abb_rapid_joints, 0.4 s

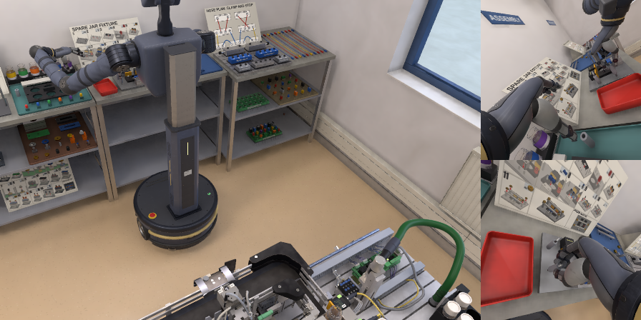R joints 77 -8 -99 89 -133 104 -57, 456 117 75, 0 0 -100, 90 -43 0, 7, tips 15 34 124, 24 56 125, 6 56 125, -10 43 56, -22 42 51. L joints 39 40 -6 63 102 -91 -75, 581 329 143, 15 -48 -86, -25 83 -50, 96, tips 15 12 123, 21 -106 124, 4 -106 125, -13 -107 122, -28 -104 102. Torso joints 727. Base. Camera -1597 701 1247, 61 -45 -65, -53 -84 8
T_ROB_R: MoveAbsJ [77.2,-8.3,-98.9,89.2,-133.4,104.2,-56.9], vmax, fine, tool0;
T_ROB_R: g_MoveTo 6.7;
T_ROB_R: Set_thumb [15.0,34.3,123.6];
T_ROB_R: Set_index [23.9,56.2,125.3];
T_ROB_R: Set_middle [6.1,56.0,124.8];
T_ROB_R: Set_ring [-10.0,43.2,55.6];
T_ROB_R: Set_little [-21.7,41.6,50.8];
T_ROB_L: MoveAbsJ [38.7,39.7,-5.9,63.5,102.1,-91.5,-75.5], vmax, fine, tool0;
T_ROB_L: g_MoveTo 96.0;
T_ROB_L: Set_thumb [15.0,12.0,123.1];
T_ROB_L: Set_index [21.1,-105.7,124.2];
T_ROB_L: Set_middle [4.0,-106.2,125.3];
T_ROB_L: Set_ring [-12.5,-106.9,121.5];
T_ROB_L: Set_little [-28.1,-104.4,102.2];
Set_torso [727.1];
Set_base [0.0,0.0,0.0];

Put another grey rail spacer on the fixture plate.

T_ROB_R: MoveAbsJ [75.4,-8.3,-99.3,88.5,-135.1,103.7,-57.1], vmax, fine, tool0;
T_ROB_R: g_MoveTo 0.0;
T_ROB_R: Set_thumb [15.3,42.5,121.1];
T_ROB_R: Set_index [22.5,51.2,123.5];
T_ROB_R: Set_middle [5.5,51.3,123.1];
T_ROB_R: Set_ring [-10.2,43.5,55.4];
T_ROB_R: Set_little [-21.1,41.1,51.7];
T_ROB_L: MoveAbsJ [38.5,39.7,-5.9,63.5,102.1,-91.4,-75.6], vmax, fine, tool0;
Set_torso [728.3];
